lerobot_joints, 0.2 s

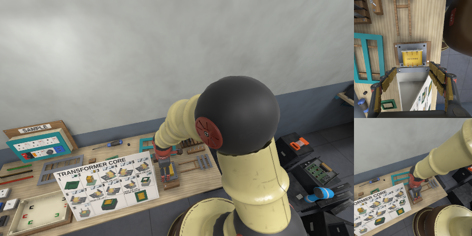R joints -24 3 25 125 8 26 -75, 375 176 888, 0 7 -100, -100 -3 0, 95. Torso joints 180. Base. Camera 51 176 1669, 64 -15 -75, -22 -97 0
{"j1.pos": -24.4, "j2.pos": 2.8, "j3.pos": 24.5, "j4.pos": 125.4, "j5.pos": 8.1, "j6.pos": 26.0, "j7.pos": -74.7, "grip.pos": 72, "t1.pos": 180.1, "forward.pos": 0.0, "left.pos": 0.0, "turn_left.pos": 0.0}

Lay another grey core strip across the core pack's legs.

{"j1.pos": -24.6, "j2.pos": 3.5, "j3.pos": 25.2, "j4.pos": 125.2, "j5.pos": 8.5, "j6.pos": 24.6, "j7.pos": -75.0, "grip.pos": 69, "t1.pos": 180.1, "forward.pos": 0.1, "left.pos": -0.2, "turn_left.pos": 0.0}
